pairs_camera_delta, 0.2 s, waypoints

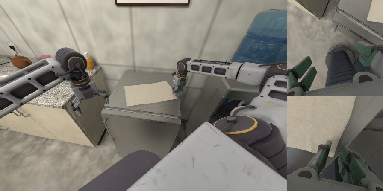R 256 -26 812, 0 73 69, 97 -15 16, 30. L -240 54 506, 0 73 68, 82 -39 42, 112. Camera 573, 0 -73 -68

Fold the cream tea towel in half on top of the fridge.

R: position x=+0 y=+9 z=+8 rotation rx=+0.0 ry=-0.1 rz=-0.1 | L: position x=+0 y=+0 z=+0 rotation rx=+0.1 ry=+0.0 rz=+0.0
